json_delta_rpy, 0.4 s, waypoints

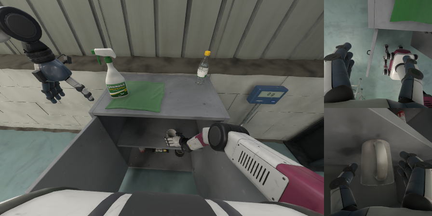R 657 -51 543, 61 42 -67, -57 82 0, 99, tips 0 -59 145, 23 57 147, 0 57 147, -23 58 147. L 511 384 1047, 2 -2 -100, -2 -100 2, 123, tips 0 72 145, 23 -69 147, 0 -69 147, -23 -69 147. Camera 183 4 1317, 72 4 -69, 6 -100 0

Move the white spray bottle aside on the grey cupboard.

{"right": {"position": {"x": -58.3, "y": -33.3, "z": 60.0}, "rotation": {"roll": -0.1, "pitch": 0.0, "yaw": 0.2}, "grip": 0.56, "thumb": {"thumb_x": 0.0, "thumb_y": 11.5, "thumb_z": 0.0}, "index": {"index_x": 0.0, "index_y": -20.1, "index_z": -0.2}, "middle": {"middle_x": 0.0, "middle_y": -18.1, "middle_z": -0.4}, "ring": {"ring_x": 0.0, "ring_y": -19.2, "ring_z": -0.4}}, "left": {"position": {"x": 16.1, "y": -1.1, "z": -4.0}, "rotation": {"roll": -5.8, "pitch": -7.2, "yaw": -6.8}, "grip": 0.81, "thumb": {"thumb_x": 0.0, "thumb_y": -9.3, "thumb_z": 0.0}, "index": {"index_x": 0.0, "index_y": 9.9, "index_z": -0.3}, "middle": {"middle_x": 0.0, "middle_y": 9.9, "middle_z": -0.3}, "ring": {"ring_x": 0.0, "ring_y": 9.9, "ring_z": -0.3}}}
